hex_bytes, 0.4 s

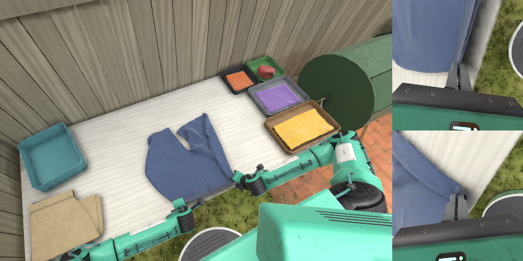R 217 1029 363, -23 86 45, 82 42 -39, 3. L -59 1031 230, -17 87 47, 38 50 -78, 3. Base. Camera 1067, 2 85 53, 100 -2 0

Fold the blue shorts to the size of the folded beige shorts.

8F87D2866800800800FC38B074586C800800800FA57278AD802
